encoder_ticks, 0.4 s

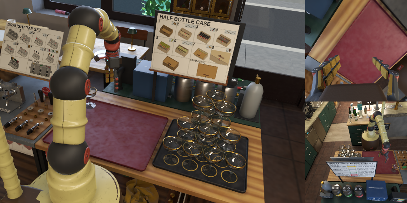R joints -7 19 23 77 0 61 61, 665 73 229, -1 -1 -100, -81 -59 1, 110. Torso joints 259. Camera -522 -349 944, 83 14 -54, 21 -98 7
1972,2267,2315,2922,2045,2742,2737,110,259

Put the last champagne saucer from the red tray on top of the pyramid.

1897,2376,2298,2827,2050,2738,2810,110,259
